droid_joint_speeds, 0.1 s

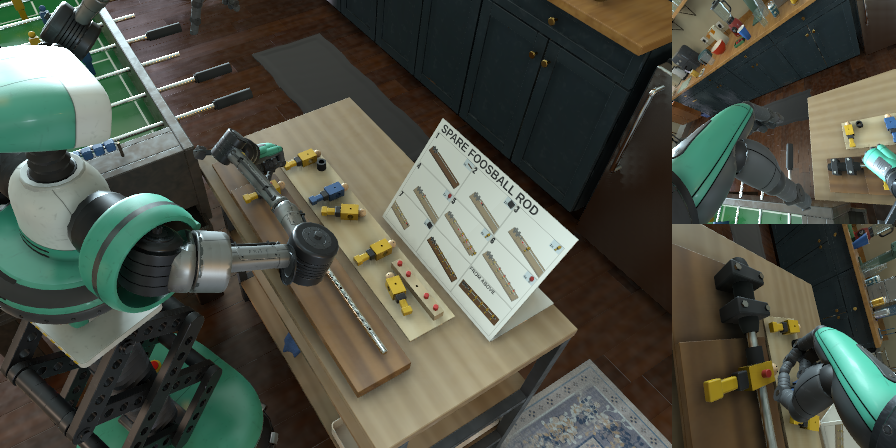R joints 69 34 -76 113 27 -86 47, 502 -53 867, 12 -28 -95, 93 37 0, 0, tips 18 40 107, 20 50 108, 7 45 63, -10 43 56, -22 42 51. L joints 113 21 -53 86 65 -115 53, 509 65 1270, 0 0 -100, -100 0 0, 96, tips 15 12 123, 21 -106 124, 4 -106 125, -13 -107 122, -28 -104 102. Torso joints 233. Base. Camera -204 -790 1890, 51 39 -77, 60 -80 0

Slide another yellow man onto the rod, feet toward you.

[0.00, 0.00, 0.00, 0.00, 0.00, 0.00, 0.00, 0.73, -0.020, -0.222, 0.071, -0.022, 0.224, 0.054, -0.005, -0.005, 0.032, 0.005, -0.006, 0.024, 0.000, 0.000, 0.000, 0.00, 0.00, 0.00, 0.00, 0.00, 0.00, 0.00, 0.00, 0.000, 0.000, 0.000, 0.000, 0.000, 0.000, 0.000, 0.000, 0.000, 0.000, 0.000, 0.000, 0.000, 0.000, 0.000, 0.000, 0.000, 0.000, 0.00]
